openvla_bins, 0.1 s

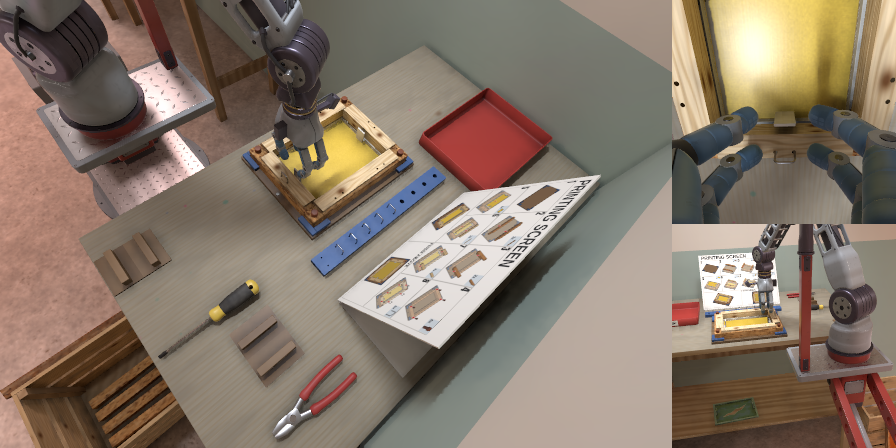R -79 -141 717, -10 42 90, 65 71 -27, 40, tips 18 -28 146, 18 28 146, -18 28 147, -18 -27 147. Base. Camera 1505, 10 -43 -90

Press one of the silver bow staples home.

124 131 126 128 128 128 64 128 129 128 128 127 128 128 127 128 128 128 128 128 128 128
